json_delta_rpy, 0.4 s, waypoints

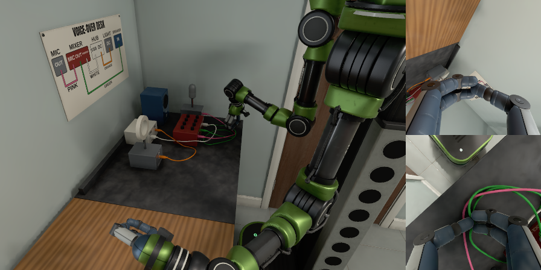R 357 -361 19, 15 21 -97, 55 80 26, 0, tips 0 -8 130, 12 5 131, -12 5 131. L 541 449 226, 84 -51 -20, 46 46 75, 0, tips 0 4 129, 12 -2 130, -12 -3 130. Base. Camera 318 755 688, 14 -83 -54, -98 -18 2

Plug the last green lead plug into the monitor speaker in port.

{"right": {"position": {"x": 0.0, "y": 0.1, "z": 2.7}, "thumb": {"thumb_x": 0.0, "thumb_y": 6.9, "thumb_z": -4.2}, "index": {"index_x": 0.0, "index_y": -4.4, "index_z": -2.9}, "middle": {"middle_x": 0.0, "middle_y": -4.8, "middle_z": -3.0}}, "left": {"position": {"x": -0.1, "y": -0.1, "z": 0.1}, "thumb": {"thumb_x": 0.0, "thumb_y": -1.6, "thumb_z": -0.7}, "index": {"index_x": 0.0, "index_y": -0.8, "index_z": 0.3}, "middle": {"middle_x": 0.0, "middle_y": 1.0, "middle_z": -1.1}}}
